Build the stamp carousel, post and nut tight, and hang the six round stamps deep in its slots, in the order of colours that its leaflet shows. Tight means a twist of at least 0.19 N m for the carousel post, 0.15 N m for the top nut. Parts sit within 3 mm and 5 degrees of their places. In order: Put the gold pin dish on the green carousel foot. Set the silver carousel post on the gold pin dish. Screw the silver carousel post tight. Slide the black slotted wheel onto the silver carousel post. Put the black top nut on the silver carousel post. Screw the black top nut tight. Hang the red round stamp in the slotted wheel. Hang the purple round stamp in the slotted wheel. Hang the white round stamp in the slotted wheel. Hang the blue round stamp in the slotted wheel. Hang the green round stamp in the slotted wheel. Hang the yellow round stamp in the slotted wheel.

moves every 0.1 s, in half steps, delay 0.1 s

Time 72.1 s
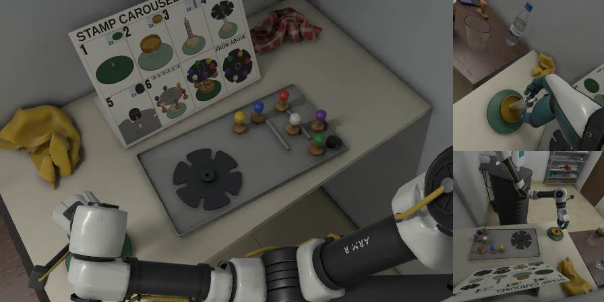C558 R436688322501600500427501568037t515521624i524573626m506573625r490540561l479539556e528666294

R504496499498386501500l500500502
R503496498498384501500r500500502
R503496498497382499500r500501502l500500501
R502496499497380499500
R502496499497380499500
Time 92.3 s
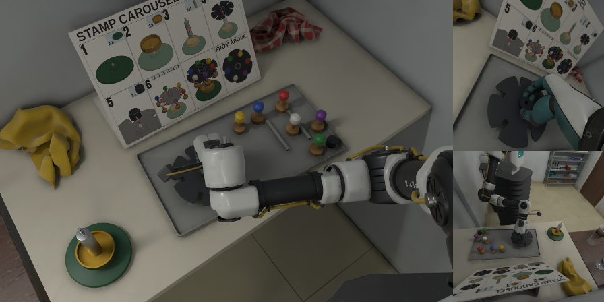C558 R492704367500600500479500598023t515527624i523565626m506564625r490543556l478542551e579664341

R423432458500490500500
R418430454500488500500
R421432454500488500500
R421432454500488500500
R420428453500488500500
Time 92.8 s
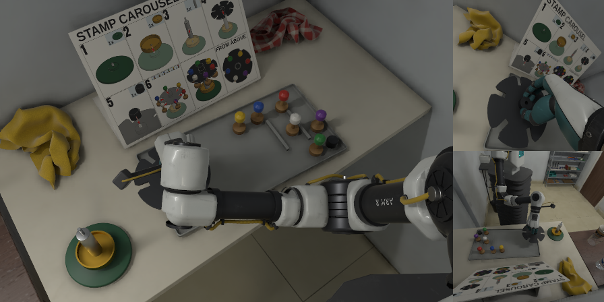C558 R475690358500600500471500596023t515527624i523565626m506564625r490543556l478542551e558670328

R419430456500488500500
R422432456500488500500
R425442449500486500500
R428454440501482502500
R431468426501478502500
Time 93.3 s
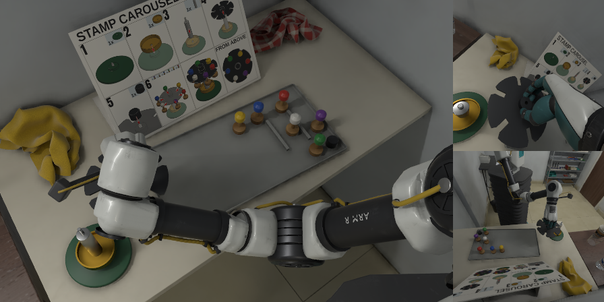C558 R453673346500600500459500591023t515527624i523565626m506564625r490543556l478542551e532667313

R435480418500478500500
R441488412500476500500
R447494415499478503500
R462504436499484503500
R479514466500492500500
